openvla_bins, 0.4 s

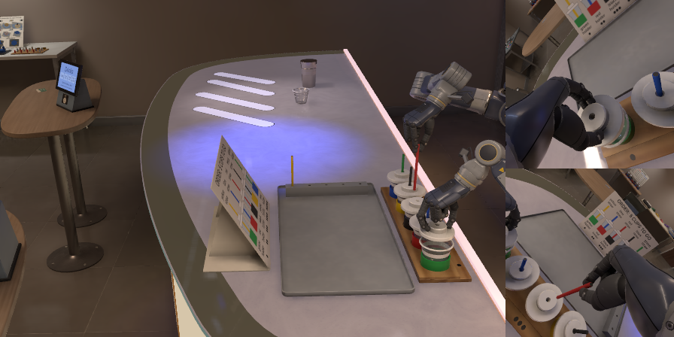R 487 -61 1755, -3 93 37, -95 10 -31, 0, tips 15 33 124, 17 51 125, 6 45 64, -10 42 57, -22 41 52. L 496 151 1585, 4 92 39, 100 -4 1, 43, tips 15 -15 124, 24 -73 125, 6 -74 125, -10 -43 57, -22 -41 52. Base. Camera 917, -4 -92 -39

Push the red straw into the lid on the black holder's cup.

137 130 119 127 125 126 1 128 128 128 128 128 128 128 128 128 128 128 128 128 128 128 131 131 130 128 128 128 76 128 128 128 128 128 128 129 128 129 128 128 128 128 128 128 128 128 128
